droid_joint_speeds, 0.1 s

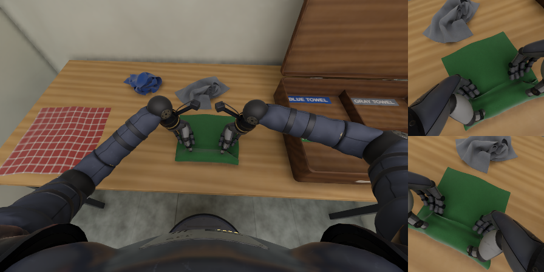R joints 56 40 -80 107 62 -69 79, 432 -72 38, -49 35 -80, 85 -4 -53, 36, tips 15 21 125, 21 72 126, 4 72 126, -13 73 122, -28 74 110. L joints 31 24 -45 103 46 -92 58, 441 53 39, -52 -31 -80, -84 4 53, 36, tips 15 -21 124, 21 -72 125, 4 -72 125, -13 -73 121, -28 -74 109. Torso joints 723. Base. Head 0 58. Camera 119 0 620, 53 0 -85, 0 -100 0

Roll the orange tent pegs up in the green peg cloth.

[0.01, 0.10, 0.03, 0.27, -0.36, 0.06, 0.17, 0.62, 0.000, 0.000, 0.000, 0.000, 0.000, 0.000, 0.000, 0.000, 0.000, 0.000, 0.000, 0.000, 0.000, 0.000, 0.000, -0.04, 0.09, 0.01, 0.31, -0.24, 0.14, 0.05, 0.63, 0.000, 0.000, 0.000, 0.000, 0.000, 0.000, 0.000, 0.000, 0.000, 0.000, 0.000, 0.000, 0.000, 0.000, 0.000, 0.000, 0.000, 0.000, 0.00, 0.00, 0.00]
